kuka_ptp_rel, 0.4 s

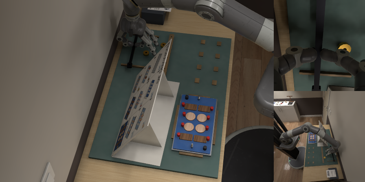R joints -16 56 -27 67 5 74 129, 754 17 54, 0 0 -100, -95 -31 0, 4, tips 0 -16 158, 30 98 175, 0 11 160, -30 96 175. Torso joints 729. Base. Camera 36 1221 1487, 32 -53 -78, -88 -47 -4

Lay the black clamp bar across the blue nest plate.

PTP_REL {A1 0.35, A2 -8.44, A3 2.25, A4 12.02, A5 -1.91, A6 -5.53, A7 -12.65}
GRIP(0.0)
SET_index({index_x 0.0, index_y -1.2, index_z 0.6})
